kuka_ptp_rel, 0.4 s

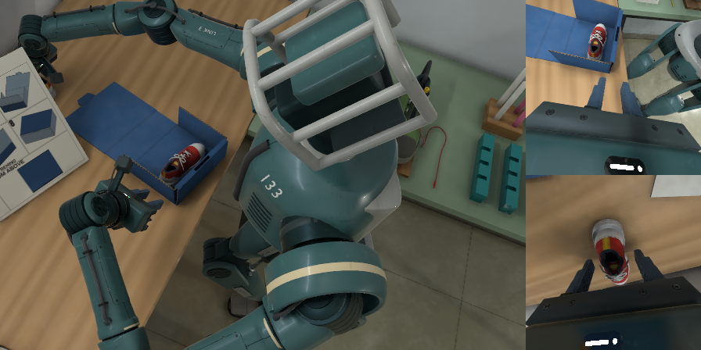R joints 83 40 -108 37 94 -57 -145, 635 -495 833, 26 -18 -95, 57 82 0, 72. L joints 59 19 -64 101 101 -84 -56, 323 -66 944, -47 -53 -71, -75 66 0, 28. Torso joints 376. Base. Camera 263 450 1838, -17 -53 -83, -99 10 13

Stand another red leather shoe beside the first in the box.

R: PTP_REL {A1 -1.87, A2 -1.99, A3 1.04, A4 -4.14, A5 0.89, A6 0.58, A7 -2.24}
